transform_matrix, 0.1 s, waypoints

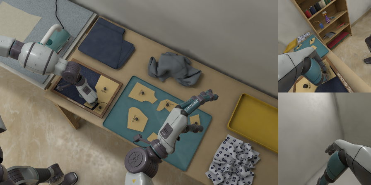R 720 -220 1576, 94 -15 -30, 34 39 85, 119, tips 21 -14 152, 30 130 154, 6 130 154. L 462 271 851, -1 3 -100, -34 94 3, 2, tips 22 -41 153, 24 -72 155, 9 -55 79. Camera 395 -351 2489, 19 30 -93, 86 -52 1
right matrix: 0.009 0.340 0.940 0.720 0.907 0.394 -0.151 -0.220 -0.422 0.854 -0.305 1.576; gripper: 0.119; thumb: 0.021 -0.014 0.152; index: 0.030 0.130 0.154; middle: 0.006 0.130 0.154
left matrix: -0.939 -0.344 -0.013 0.462 -0.344 0.938 0.033 0.271 0.001 0.035 -0.999 0.851; gripper: 0.002; thumb: 0.022 -0.041 0.153; index: 0.024 -0.072 0.155; middle: 0.009 -0.055 0.079

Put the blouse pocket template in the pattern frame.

right matrix: 0.001 0.344 0.939 0.721 0.907 0.395 -0.145 -0.219 -0.421 0.852 -0.312 1.575; thumb: 0.021 -0.013 0.152; middle: 0.006 0.130 0.155
left matrix: -0.943 -0.333 -0.012 0.462 -0.334 0.942 0.039 0.271 -0.002 0.041 -0.999 0.846; gripper: 0.000; thumb: 0.022 -0.049 0.151; index: 0.025 -0.064 0.152; middle: 0.009 -0.054 0.079
